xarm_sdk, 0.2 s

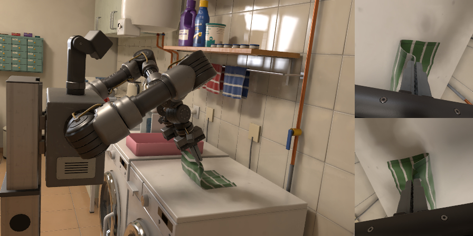R 526 -36 973, 49 1 -87, -87 -2 -49, 2. L 525 126 973, 49 0 -87, 87 2 49, 2. Base. Camera -50 -1242 1375, 36 92 -18, 93 -35 8
right.set_servo_cartesian([526.0, -36.5, 973.0, -150.4, 0.0, -88.9])
right.set_gripper_position(15)
left.set_servo_cartesian([525.1, 126.4, 972.8, 150.5, 0.3, 91.0])
left.set_gripper_position(17)
base.move(0.0, 0.0, 0.0)

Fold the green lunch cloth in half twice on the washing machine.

right.set_servo_cartesian([501.7, -37.2, 950.4, -152.0, -0.2, -89.1])
right.set_gripper_position(0)
left.set_servo_cartesian([500.3, 126.3, 949.2, 152.3, 0.1, 91.0])
left.set_gripper_position(35)
